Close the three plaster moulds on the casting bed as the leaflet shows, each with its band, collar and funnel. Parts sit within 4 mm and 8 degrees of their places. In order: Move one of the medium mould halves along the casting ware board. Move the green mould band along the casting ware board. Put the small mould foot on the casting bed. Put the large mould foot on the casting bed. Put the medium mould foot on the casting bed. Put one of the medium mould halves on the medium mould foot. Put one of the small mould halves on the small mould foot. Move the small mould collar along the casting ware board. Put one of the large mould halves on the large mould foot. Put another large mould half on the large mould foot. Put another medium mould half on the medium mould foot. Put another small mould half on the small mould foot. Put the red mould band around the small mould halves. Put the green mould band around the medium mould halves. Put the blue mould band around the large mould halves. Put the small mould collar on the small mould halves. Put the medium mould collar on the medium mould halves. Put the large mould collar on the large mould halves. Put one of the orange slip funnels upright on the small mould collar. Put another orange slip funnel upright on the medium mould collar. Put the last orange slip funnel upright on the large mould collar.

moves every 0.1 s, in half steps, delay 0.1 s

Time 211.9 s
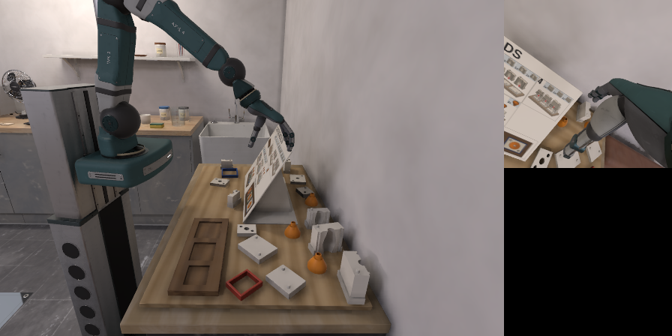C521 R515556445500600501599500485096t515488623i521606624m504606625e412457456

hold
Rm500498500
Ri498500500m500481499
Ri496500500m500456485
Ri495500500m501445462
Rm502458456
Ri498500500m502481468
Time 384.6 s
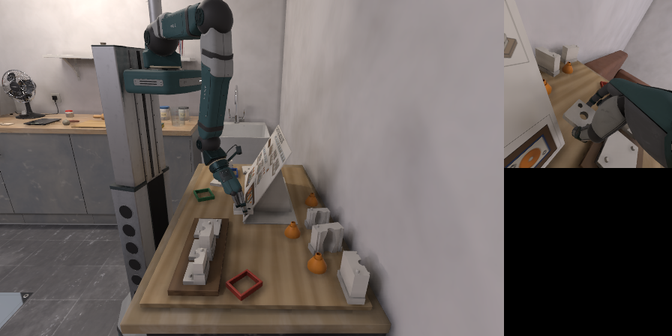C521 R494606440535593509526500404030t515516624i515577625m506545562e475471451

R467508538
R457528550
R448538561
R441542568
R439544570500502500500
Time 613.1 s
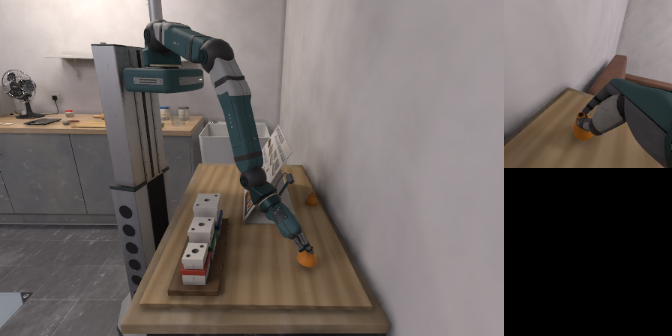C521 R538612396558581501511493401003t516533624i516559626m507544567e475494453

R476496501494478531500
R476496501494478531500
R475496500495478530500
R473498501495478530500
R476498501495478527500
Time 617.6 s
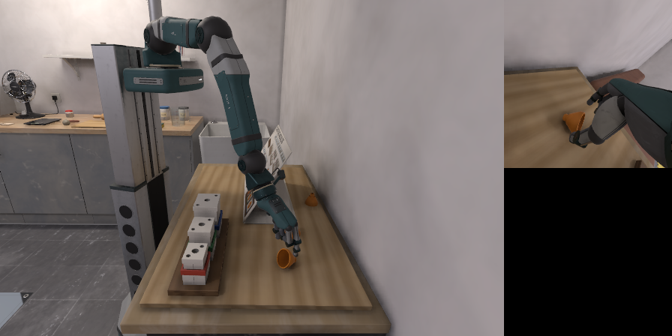C521 R525611398515599507547500412043t515506624i515587626m506544574e474482450

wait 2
R499500501
hold
R499504499
R499518496500502500500
R497532494501504499500
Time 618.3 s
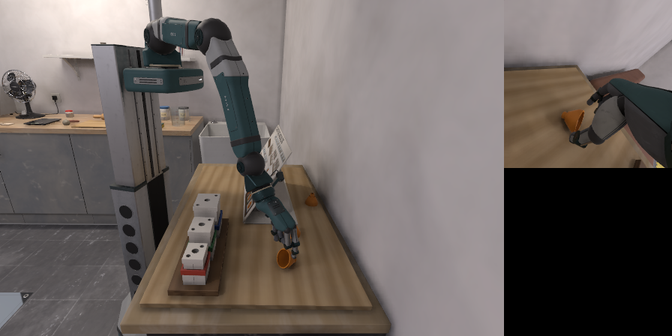C521 R524613398514599507547500412043t515506624i515587626m506544574e474483450

R497534494
R499530499
R500520500
R500514500
hold
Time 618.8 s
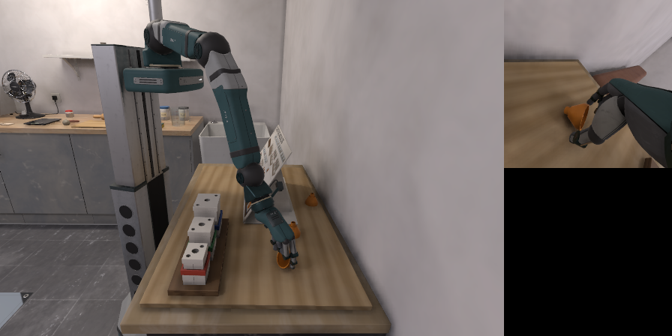C521 R524620397515599508546500411043t515506624i515587626m506544574e473492450

hold
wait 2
R499502499t500505500i500496500
hold
R499502499i500496500
Rt500504500i500496500
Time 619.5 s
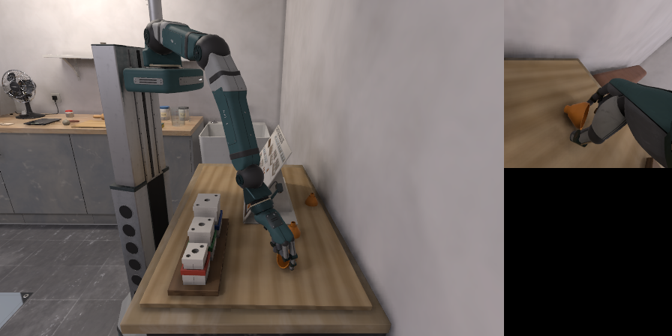C521 R524621397515599507546500411039t515510624i515584626m506544574e473493450

Rt500504500i500495500
Ri500495500
Rt500503500i500495500
Rt500504500i500495500
Rt500501500i500497500
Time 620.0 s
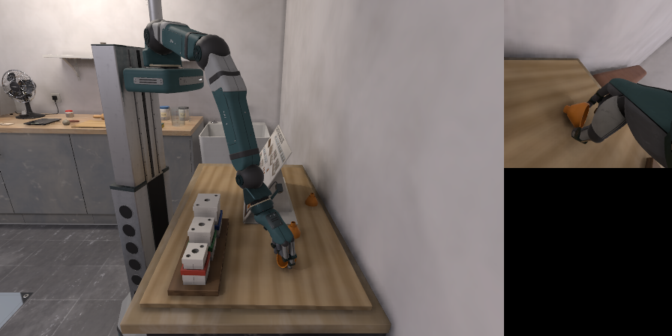C521 R524621397515599507546500411031t515514624i515578626m506543574e473493450

Rt501505499i501494499m500500499
Rt501510499i501490498m500500497
hold
Rt501512499i501489499m500500497
Ri501490499m500500497
R500498500m500500497
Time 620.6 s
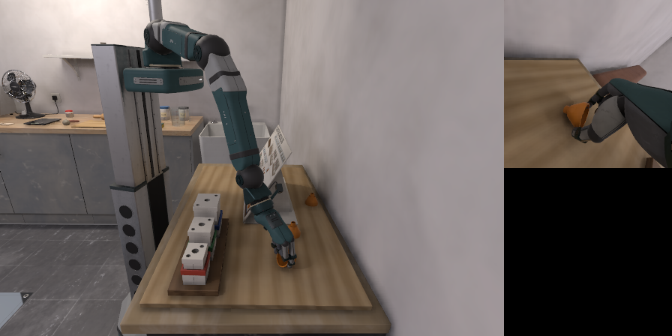C521 R524621397514599507546500411030t515515624i515576625m506544571e473493450

R500486500m500500497
R497472500499498501500
R489466497494494503500i501489498m500500497
R479468495490492504500
R469472494487486507500m500500497
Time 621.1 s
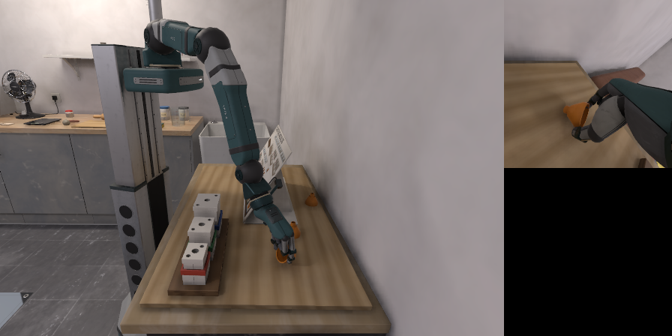C521 R523617397514599506547499412029t515515624i515576625m506544567e473488449

R461472494483482511500
R453472492479480512500
R449470491476478515500m500501498
R445470489474478516500
R446470491474478516500
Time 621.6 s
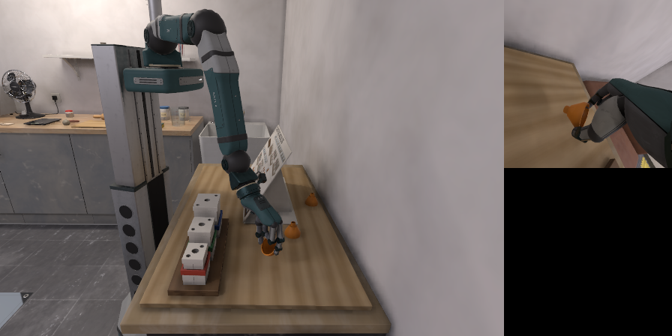C521 R512609394504599490561489422029t515515624i515576625m506544564e470478446

R446470491474480516500
R446470491474480519500
R448472489474482519500
R446472488474482519500
R445472489476482521500
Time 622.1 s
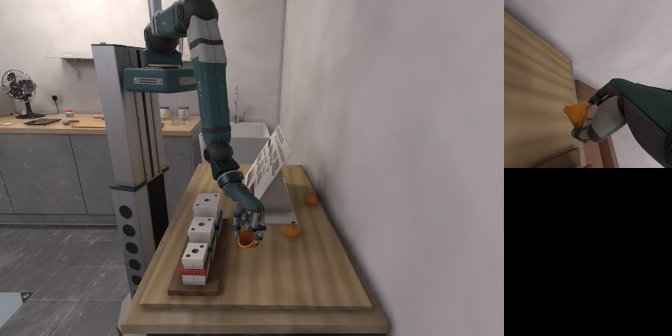C521 R498601391493594466577484438030t515515624i515575625m506545562e465470443

R445472489476484521500
R446472491474484522500
R445474489476486524500
R445474489476486524500
R445478489476488524500
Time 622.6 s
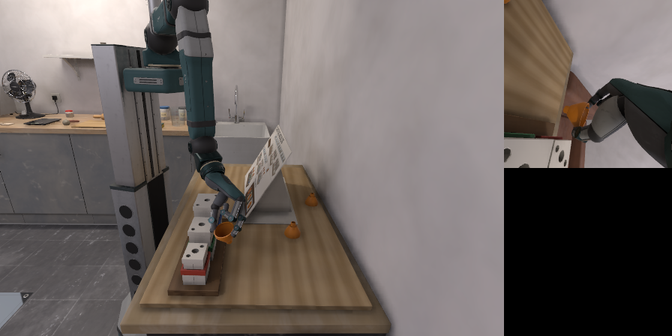C521 R483593388482581444588488454030t515515624i515575625m506545562e459465441

R449488491477488522500
R455496491480490522500
R462502492483492519500
R468506492487494515500
R476512495490496510500
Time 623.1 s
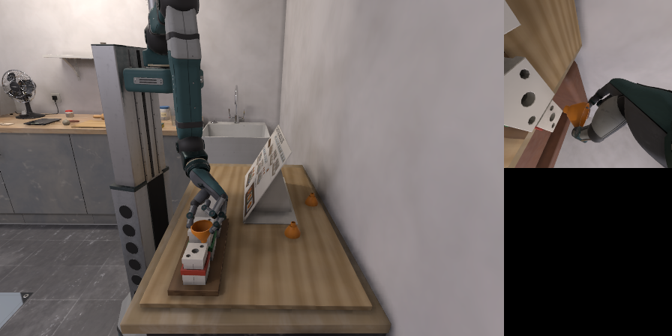C521 R471589385474564428593498464030t515515624i515575625m506545562e454465438

R485514495493498507500
R493514498
R497512500499500501500
hold
R499504499
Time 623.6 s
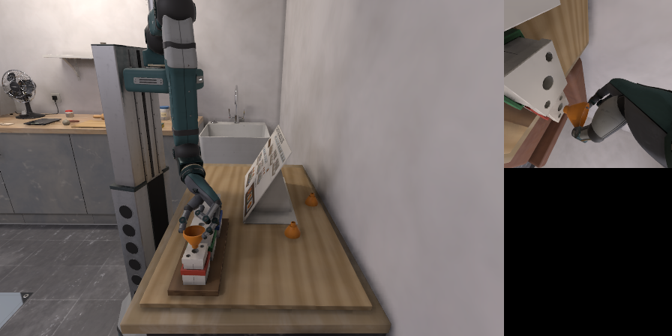C521 R468592384472558424594502466030t515515624i515575625m506545562e452470437

hold
hold
hold
R501504501503500500500
R500506500506500500500
R500508500
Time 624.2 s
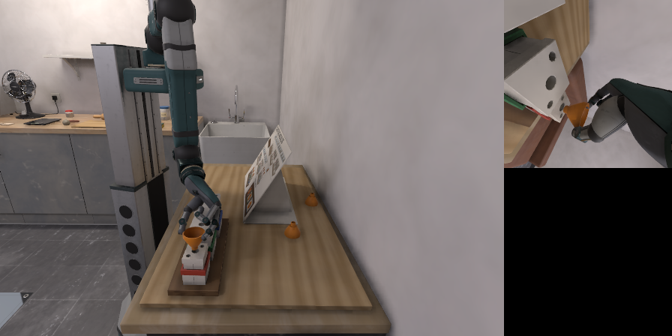C521 R467593384471559424594502466030t515515624i515575625m506545562e452470437

R500508500503500500500
R500510500
R500508500
hold
hold
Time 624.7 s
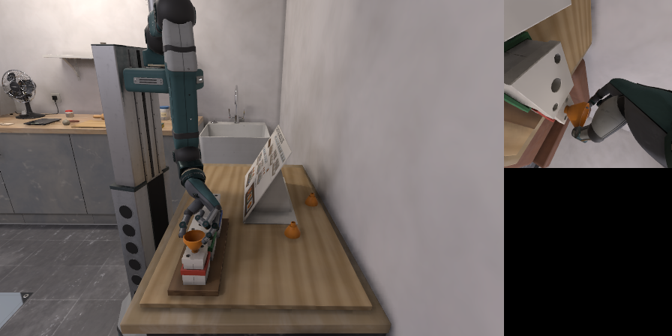C521 R467596384471560426594503466030t515515624i515575625m506545562e452472437

R500500500
Rt499511499
hold
R500504500
R500508500
R499508501
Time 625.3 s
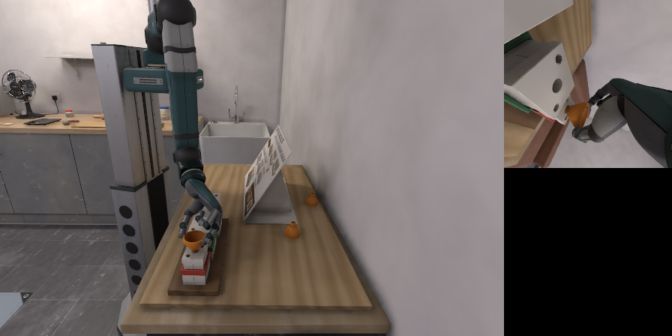C521 R468596384471560426594503466030t514515624i515575625m506545562e452472437

R499508501
hold
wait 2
Rt501506499i501495499
Rt499500500i500499500
Rt500498500i500502500
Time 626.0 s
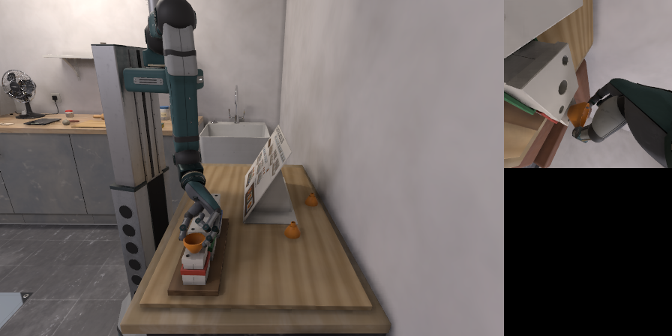C521 R467598384471560426594503466030t514515624i515576625m506545562e452474437

Rt500496500i500504500
Rt500493500i500507500m500499503
Rt501495500i500507500m500499507
Rt501497500i500504500m500498507
Rt501500500m500499507
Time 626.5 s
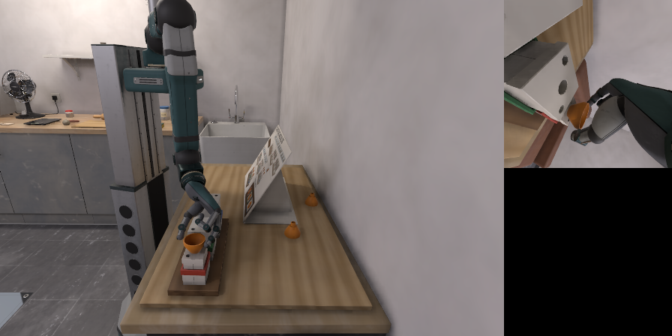C521 R467598384471560426594503466039t514509624i515583625m506544565e452474437

R500492500m500500505
R500476500m500501504
R504466501501500499500
R508464506506502497500
R515472510511502495500
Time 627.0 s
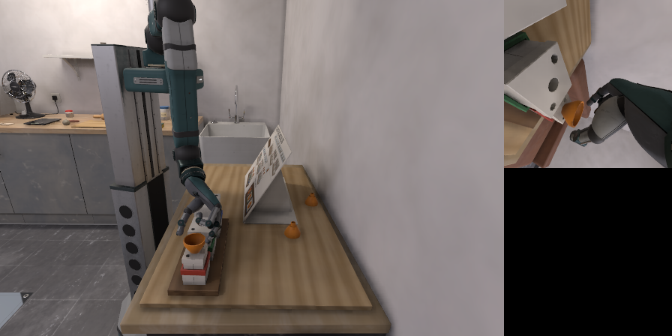C521 R468594384471561426594503466040t515509624i515584625m506543574e452470437

R527482516516504490500
R539492523523506486500
R548498529529508484500
R553502532531510484500
R556508535533512485500
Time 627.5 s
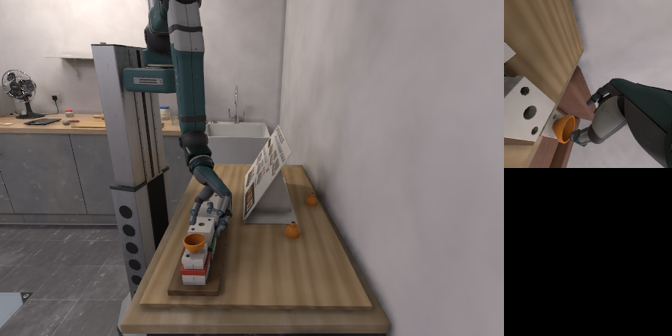C521 R476590389475575439592500462040t515509624i515584625m506544574e456461440

R559510535533514485500
R562512535534514486500
R562512535534516489500
R563512537534518489500
R563512537533518491500
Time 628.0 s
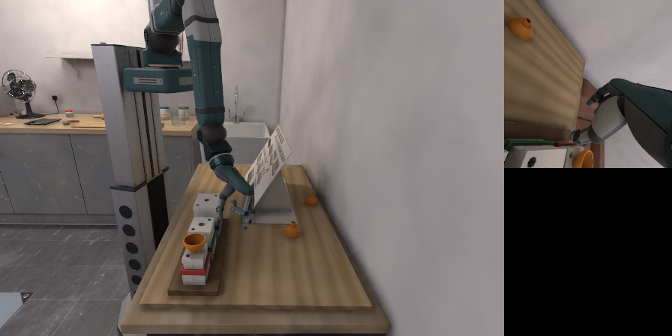C521 R491593399479592467587502450040t515509624i515584625m506544574e464457445

R563512537533520494500
R564514538533520496500
R564514538531522498500
R564514538530522499500
R564516538530524502500
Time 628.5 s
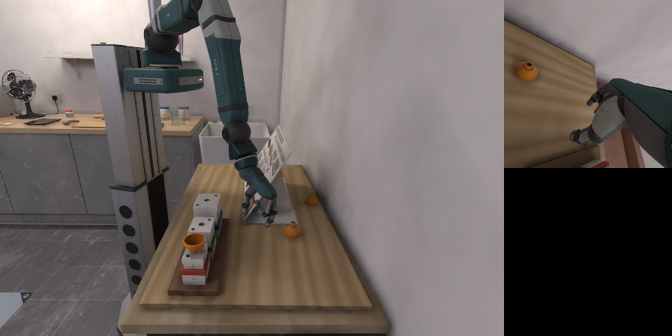C521 R507597409481598499577514437040t515509624i515584625m506544574e472459451

R566516539528526503500
R566516539527526505500
R566516539525526506500
R564518541525528509500
R563518539524528510500
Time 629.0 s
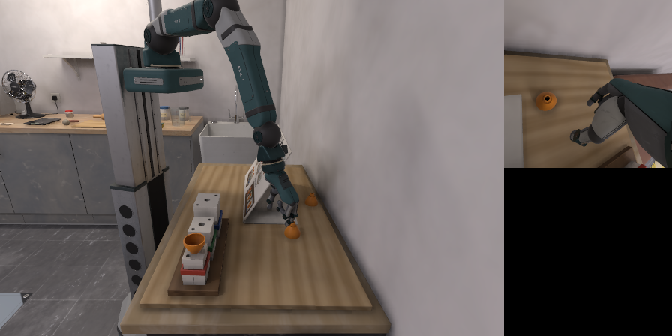C521 R524601420482594529560534428040t515509624i515584625m506544574e480467456

R562516538521526510500
R555514534517524512500
R548514529514522512500
R539516523511518509500
R528520517507514507500
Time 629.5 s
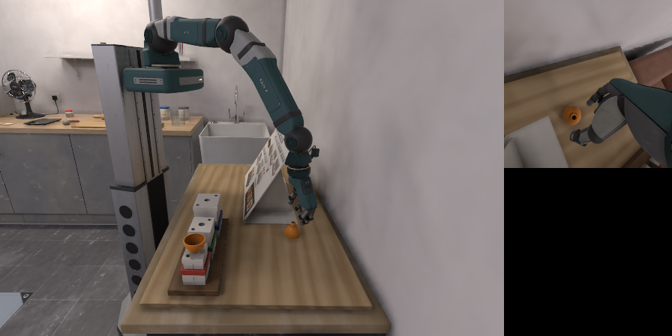C521 R539605430481585549538553424040t515509624i515584625m506544574e486481463

R517518512
R507510504501502501500
hold
hold
R500500500
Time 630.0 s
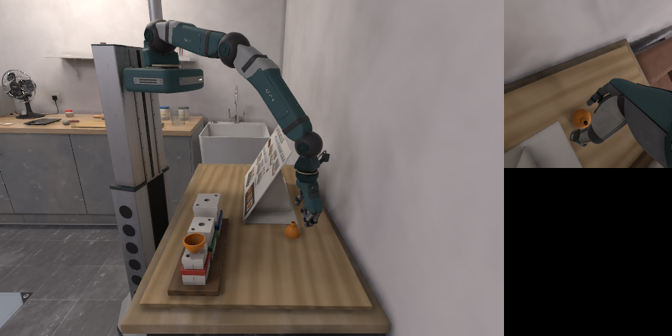C521 R543609433482582554531557424040t515509624i515584625m506544574e487490465

R500510500
R500524500e500522500
R500534500e500530500
R500530500
R501512499
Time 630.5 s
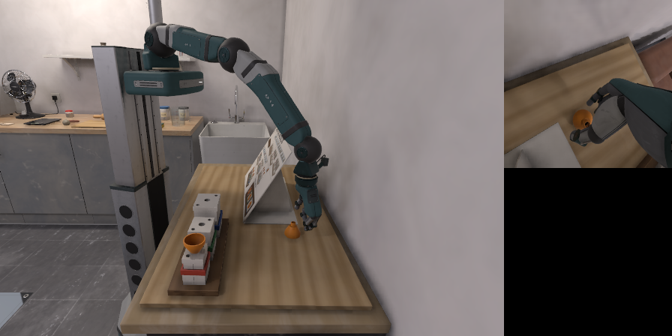C521 R543613433482582554531557424040t515509624i515584625m506544574e487494465

R500502500
hold
hold
hold
R500514500t500510500i500489500
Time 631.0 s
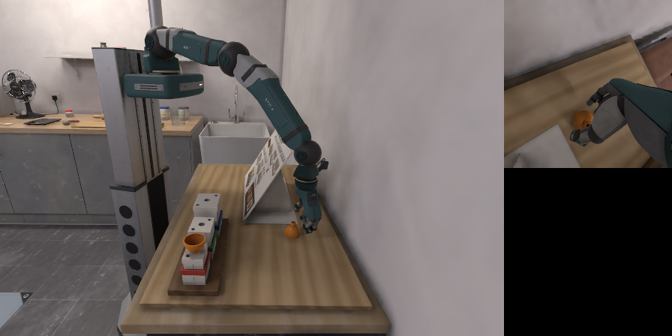C521 R543615433482582554531557424040t515509624i515584625m506544574e487496465

R501526499t500511500i500488500
R500532500t500511500i500488500
R500528500t500509500i500493500
R500522500t500509500i500495500
R500516500t500503500i500495500
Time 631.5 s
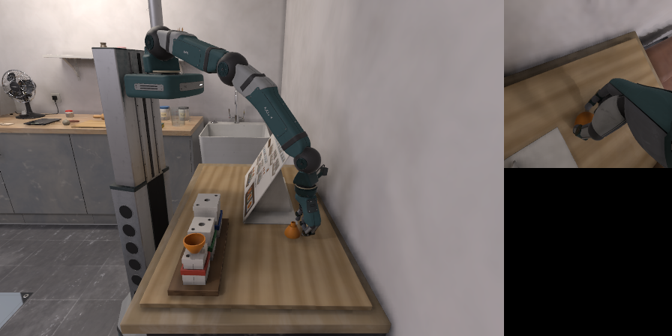C521 R543621433481582554531557424021t515521625i515572625m506543574e486504466

Rt500504500
Rt500503499i500496499
Rt501508498i501493498m500500498
Rt501510497i502489497m500500497
R499500499t500498501i500503501m500500501
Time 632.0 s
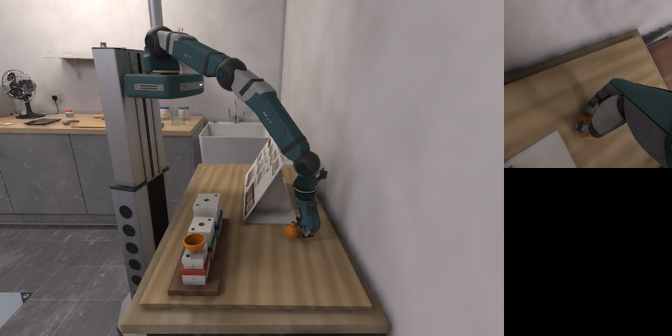C521 R543623433482582554531557424010t515528624i515565625m506543573e485507466

R492502497t499500500i500501500m500500501
R482502498t499494502i499506502m500500502
R472502497m500500501
R463500494
R456500492
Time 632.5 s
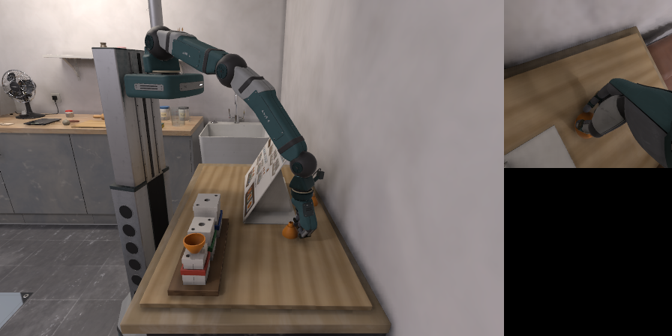C521 R540623433482582554531557424010t515528624i516565625m506543574e485503465

R455500494500500500500i499502500
R458500494
R462500495
R470500495
R477500497i499502501
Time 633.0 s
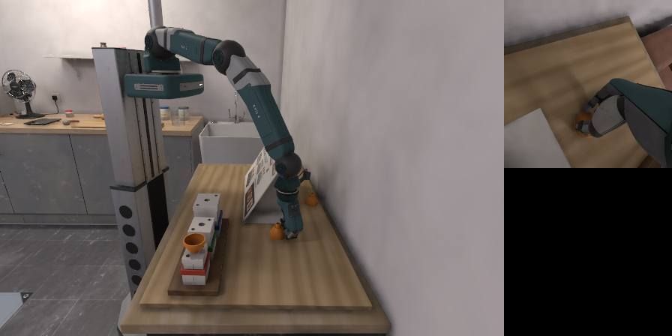C521 R529623431482583553531556423012t515527625i515565625m506543574e484495460

R484500498
R487502498
R493502498
Ri499503500
hold
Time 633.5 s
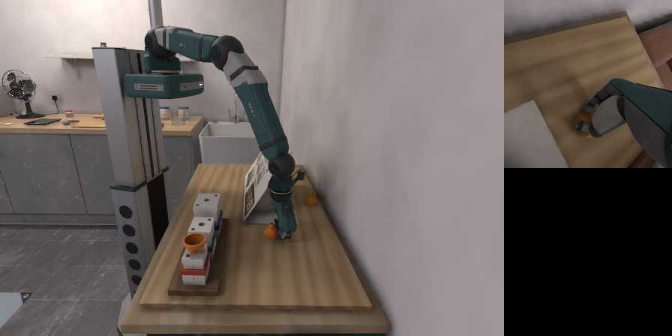C521 R525623430482583553531556423012t515527625i515565626m506543574e482493459

hold
Rt500496499i499508500
Rt500496500
Ri499509501
Ri499509501
R500498500i499509501
R501486499i499510501
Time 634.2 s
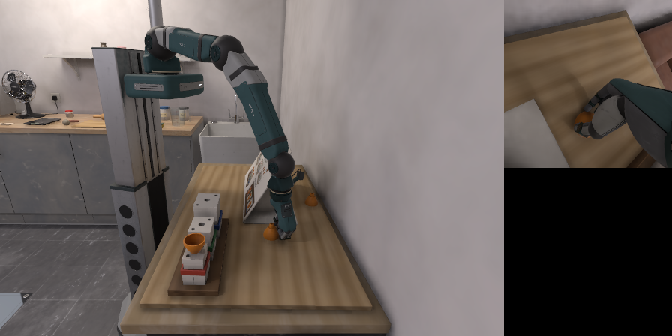C521 R525623431482583553531556423017t515523625i515567625m506543574e482493459

R501468499i500509501
R499444499497502497500i500503501
R496426501496504496500i500496500
R494418503493508490500i500494500
R494422503490510487500
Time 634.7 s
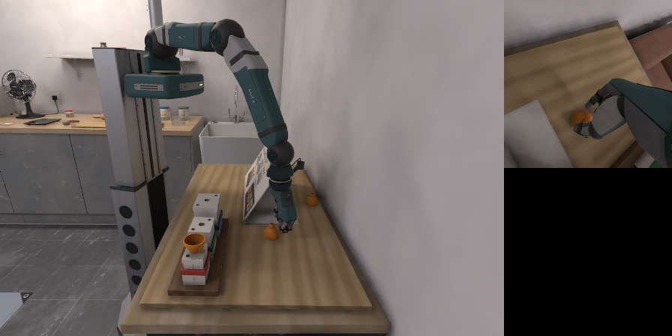C521 R524612430484584552531554422021t515523625i515576626m506543574e483480458

R494440503489510486500
R491458503489512486500i500498500
R490476504488514481500
R489486503485516479500
R486498503484518474500
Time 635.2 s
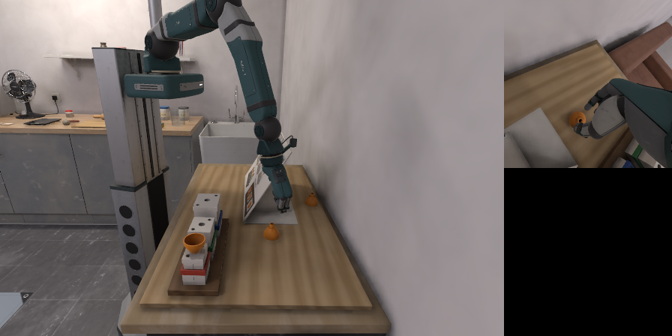C521 R523598431502590543529541414019t515523625i515571626m506543574e480461459

R486506503484520471500
R486514505484518471500
R486520505484518469500
R486524505484518469500
R487526504485516467500
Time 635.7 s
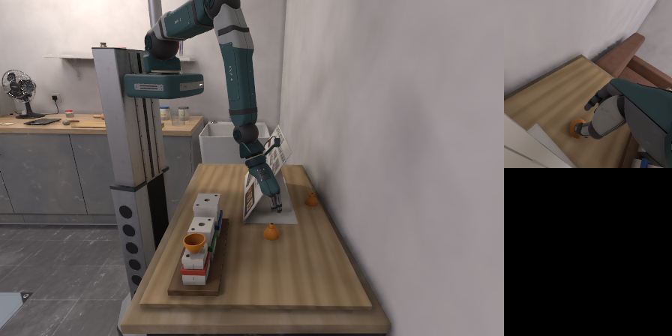C521 R521600431531591527522521405019t515523625i515570626m506543574e479462458

R489524503486514469500
R487524504489514472500
R490520504491512476500
R491516503490508479500
R494514500492506483500
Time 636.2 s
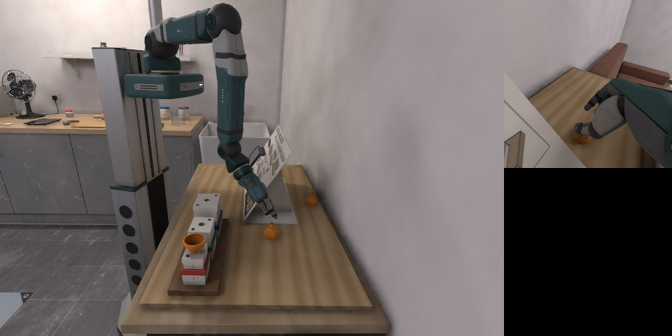C521 R518606432556582511512505401019t515523625i515570626m506543574e480475456

R496516501496504487500
R497516500499504493500
R499514501499502496500
hold
hold
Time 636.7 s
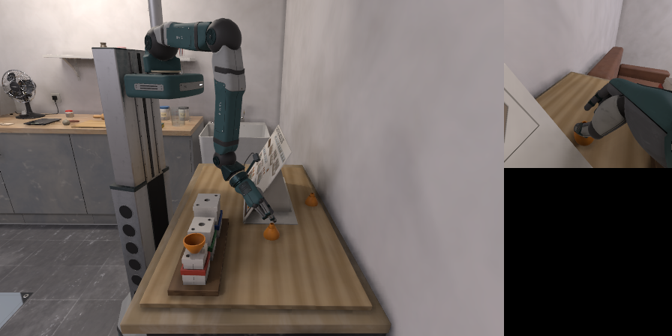C521 R518609432564577506509500400019t515523625i515570626m506543574e480483456

R499500499
hold
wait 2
R501514501t500502500i500498500
R501528501
R500532500
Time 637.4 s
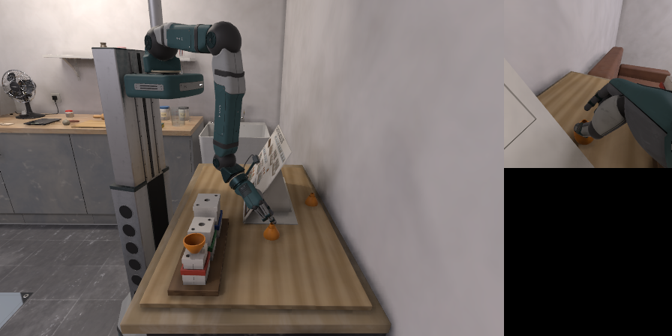C521 R518612432564576506509500400018t515524625i515570626m506543574e480484456

R500526500
R499518499
R499512501
R500506500
hold
